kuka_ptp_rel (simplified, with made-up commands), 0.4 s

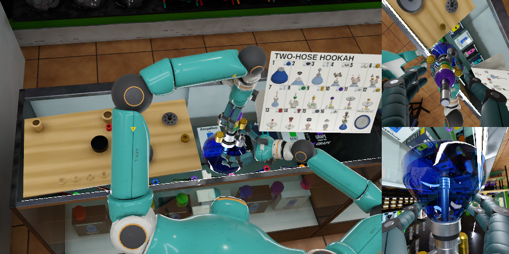R joints 62 56 -52 117 102 -36 -118, 408 32 88, 9 91 -42, -100 9 -2, 88, tips 0 -52 146, 12 59 147, -12 46 147. L joints 138 47 -98 86 -47 90 43, 411 46 264, 1 1 -100, 95 -31 1, 73, tips 0 46 149, 12 -44 149, -12 -44 149. Torso joints 487. Base. Camera -257 95 1190, 54 6 -84, 22 -97 7

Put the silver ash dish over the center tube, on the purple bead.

R: GRIP(73.1)
L: GRIP(126.1)
L: SET_thumb({thumb_x 0.0, thumb_y 13.3, thumb_z -3.2})
L: SET_index({index_x 0.0, index_y -15.0, index_z -2.3})
L: SET_middle({middle_x 0.0, middle_y -16.9, middle_z -2.5})
